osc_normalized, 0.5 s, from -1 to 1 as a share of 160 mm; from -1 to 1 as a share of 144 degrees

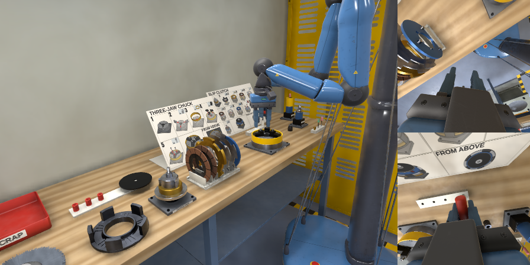R 437 -343 94, 0 0 -100, -42 -91 0, 22. L 340 229 218, 1 0 -100, -93 -36 -1, 38. Base. Camera 166 1216 533, 40 -86 -33, -91 -40 -7

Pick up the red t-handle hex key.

[0.017, 0.012, 0.345, -0.002, 0.002, 0.007, 0.99, 0.000, 0.000, 0.000, 0.000, 0.000, 0.000, 0.19, 0.000, 0.000, 0.000]
